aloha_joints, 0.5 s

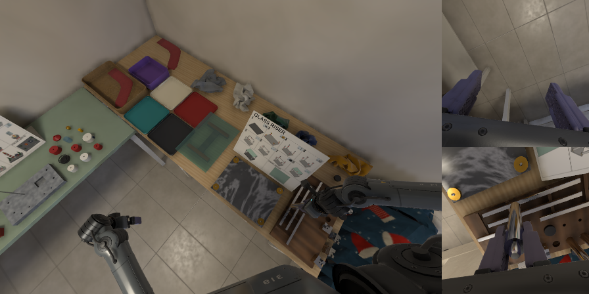R joints 19 90 -82 131 -34 -36 -93, 143 -381 210, 0 0 -100, 41 -91 0, 24. L joints -14 -5 24 108 16 -93 -41, 304 395 162, 0 0 -100, 0 100 0, 94. Torso joints 637. Base. Head -17 68. Camera 215 -17 986, 36 -11 -92, -30 -96 0
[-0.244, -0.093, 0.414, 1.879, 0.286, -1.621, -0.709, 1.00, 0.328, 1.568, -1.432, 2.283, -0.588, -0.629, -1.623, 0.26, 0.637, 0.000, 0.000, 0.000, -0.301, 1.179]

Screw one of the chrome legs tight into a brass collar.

[-0.243, -0.093, 0.415, 1.880, 0.286, -1.622, -0.710, 1.00, 0.624, 1.062, -1.423, 2.182, -1.184, -0.740, -1.959, 0.14, 0.637, 0.000, 0.000, 0.000, -0.300, 1.179]
